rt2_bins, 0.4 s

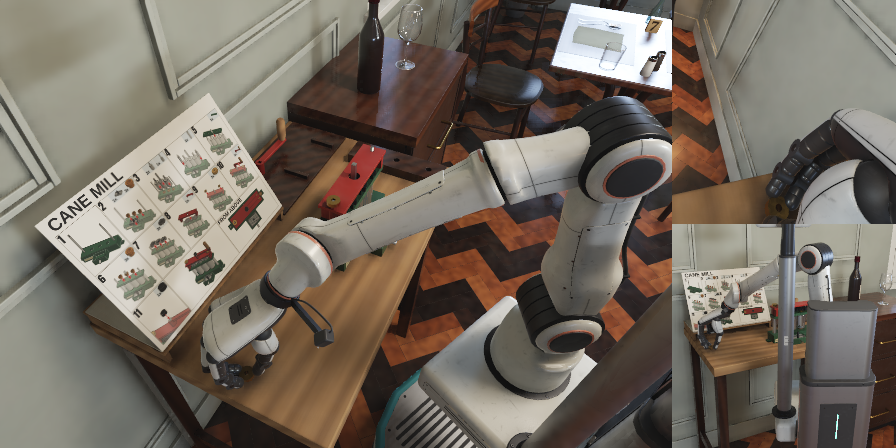R 352 473 25, 0 1 -100, 35 94 1, 16, tips 22 47 176, 34 85 178, 8 84 177, -14 58 82, -30 58 74. Camera -29 578 792, 53 -43 -73, -63 -78 0

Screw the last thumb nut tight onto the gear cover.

0 134 115 155 128 128 130 252 127 122 130 129 130 129 128 130 129 128 129 127 128 129 128
